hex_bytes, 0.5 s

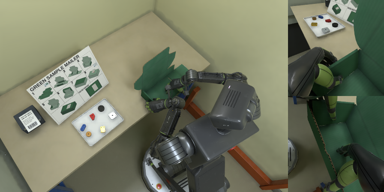R 320 1247 650, 28 96 -4, -94 28 20, 96, tips 15 -12 123, 21 106 124, 5 108 125, -13 107 121, -28 103 103. L 151 1236 579, -19 80 58, 90 -9 42, 29, tips 15 -24 124, 21 -69 125, 4 -68 125, -12 -68 122, -28 -70 109. Base. Camera 1280, 8 89 44, 100 -8 0

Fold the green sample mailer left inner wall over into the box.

80080080080080080000A8038008078008008007E97F07FF800800800800800800800800800800800800C1E7FE8488057FE81B80D7FF8598007FC869805807854800800800800
